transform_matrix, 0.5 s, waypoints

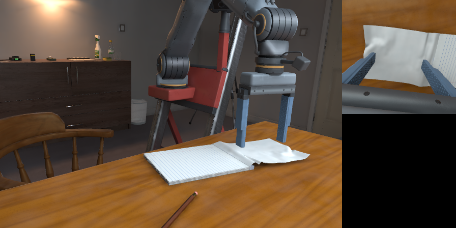R 338 640 38, 0 0 -100, 95 -33 0, 114. Camera 950 1007 264, -63 -74 -24, -77 64 3
matrix: 0.327 0.945 -0.002 0.338 0.945 -0.327 0.003 0.640 0.002 -0.003 -1.000 0.038; gripper: 0.114

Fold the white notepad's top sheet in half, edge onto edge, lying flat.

matrix: 0.319 0.948 0.002 0.340 0.948 -0.319 0.010 0.639 0.010 -0.001 -1.000 0.021
